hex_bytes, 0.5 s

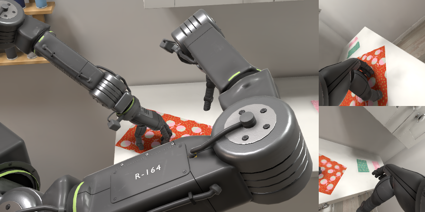R 107 509 729, 0 100 0, 68 0 73, 81, tips 13 -10 103, 18 89 104, 3 90 105, -11 90 102, -24 88 86. L -50 744 849, 0 100 1, -99 0 -12, 45, tips 12 -10 105, 17 -67 105, 3 -67 105, -10 -68 102, -23 -70 91. Camera 1606, -3 59 81, 100 4 0

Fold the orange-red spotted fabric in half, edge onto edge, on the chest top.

90388F9AA80980374B3AA8018AA80D7FF74E80E80074C8008017498018017928377E48086997F680072E7278027F27FC800800800800800800800800800800800800
